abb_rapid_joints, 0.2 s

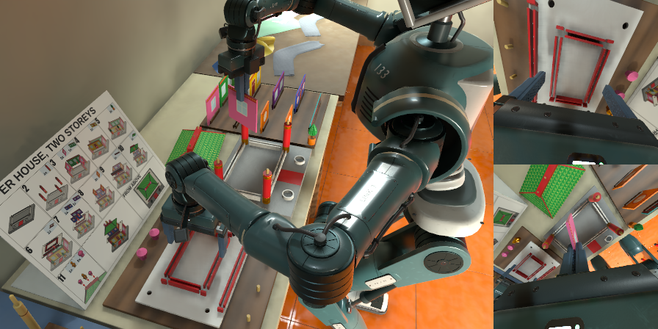R joints 105 9 -86 85 -76 97 -74, 436 24 242, 0 0 -100, -49 -87 0, 3. L joints 83 71 -90 104 -94 84 -58, 430 371 72, 0 0 -100, 100 -1 0, 110. Torso joints 301. Base. Camera 170 835 749, 23 -72 -65, -95 -30 0
T_ROB_R: MoveAbsJ [105.0,9.4,-86.4,84.8,-75.9,97.4,-74.1], vmax, fine, tool0;
T_ROB_R: g_MoveTo 2.7;
T_ROB_L: MoveAbsJ [83.4,71.2,-90.3,103.9,-93.7,84.0,-57.6], vmax, fine, tool0;
T_ROB_L: g_MoveTo 109.5;
Set_torso [300.6];
Set_base [0.0,0.0,0.0];

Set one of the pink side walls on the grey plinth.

T_ROB_R: MoveAbsJ [104.4,3.8,-85.6,82.0,-76.4,97.1,-81.1], vmax, fine, tool0;
T_ROB_R: g_MoveTo 0.2;
T_ROB_L: MoveAbsJ [85.4,71.2,-92.9,103.8,-93.2,83.1,-57.6], vmax, fine, tool0;
Set_torso [301.7];
